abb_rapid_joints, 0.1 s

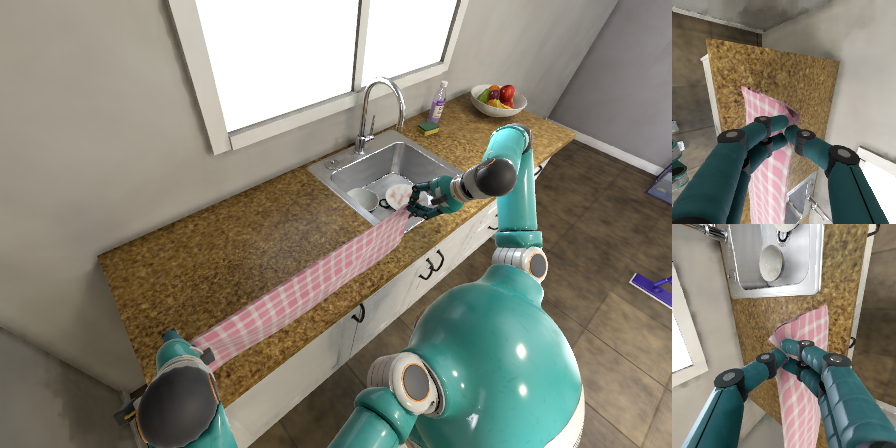R joints 160 61 -60 123 111 -108 -80, 351 -75 1176, 61 1 -79, -79 0 -61, 0, tips 0 -6 146, 12 4 146, -12 3 147. L joints 142 131 -59 103 -72 105 9, 349 524 1178, 62 -1 -79, 79 -1 62, 0, tips 0 9 144, 12 -3 146, -12 -2 146. Torso joints 356. Camera 60 464 1722, 49 -45 -74, -64 -77 5
T_ROB_R: MoveAbsJ [160.5,61.0,-59.6,122.7,111.1,-108.4,-79.9], vmax, fine, tool0;
T_ROB_R: g_MoveTo 0.0;
T_ROB_R: Set_thumb [0.0,-5.9,145.7];
T_ROB_R: Set_index [11.5,4.4,146.3];
T_ROB_R: Set_middle [-11.5,3.5,146.9];
T_ROB_L: MoveAbsJ [141.8,131.1,-58.9,102.6,-72.3,105.0,9.1], vmax, fine, tool0;
T_ROB_L: g_MoveTo 0.0;
T_ROB_L: Set_thumb [0.0,8.6,144.4];
T_ROB_L: Set_index [11.5,-3.4,145.7];
T_ROB_L: Set_middle [-11.5,-2.2,146.2];
Set_torso [355.8];

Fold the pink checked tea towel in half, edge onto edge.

T_ROB_R: Set_thumb [0.0,23.5,126.7];
T_ROB_R: Set_index [11.5,-18.1,134.1];
T_ROB_R: Set_middle [-11.5,-20.8,133.4];
T_ROB_L: Set_thumb [0.0,-18.7,127.7];
T_ROB_L: Set_index [11.5,17.1,133.8];
T_ROB_L: Set_middle [-11.5,19.8,133.2];
